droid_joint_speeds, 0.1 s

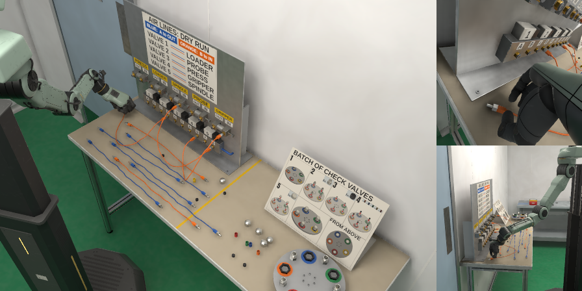R joints -12 35 44 -38 -81 113, 718 0 22, 18 1 -98, -2 -100 -1, 10, tips 22 36 129, 24 77 131, 8 53 89, -14 48 80. Torso joints 792. Base. Camera -845 -903 1464, 69 18 -70, 25 -97 0

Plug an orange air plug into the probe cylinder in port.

[0.03, 0.19, -0.49, 0.04, 0.21, 0.17, 0.91, 0.000, 0.000, 0.000, 0.000, 0.000, 0.000, 0.000, 0.000, 0.000, 0.000, 0.000, 0.000, 0.000, 0.000, 0.000, 0.00]
